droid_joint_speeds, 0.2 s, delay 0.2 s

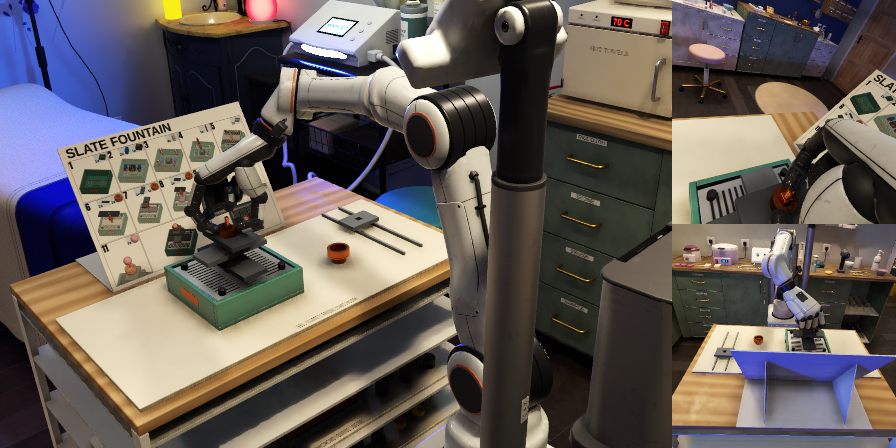R joints 9 12 88 17 80 -82, 624 71 130, -15 18 -97, 74 68 1, 14, tips 24 41 155, 25 89 157, 9 64 89, -14 61 79, -31 60 72. Torso joints 350. Base. Camera -447 727 740, 68 -59 -43, -67 -74 -5

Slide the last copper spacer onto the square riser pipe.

[0.00, 0.00, 0.00, 0.00, 0.00, 0.00, 0.82, -0.005, -0.030, 0.009, -0.005, 0.029, -0.001, 0.000, -0.005, 0.009, 0.001, -0.007, 0.013, -0.003, -0.005, 0.009, 0.000, 0.000, 0.000, 0.00]
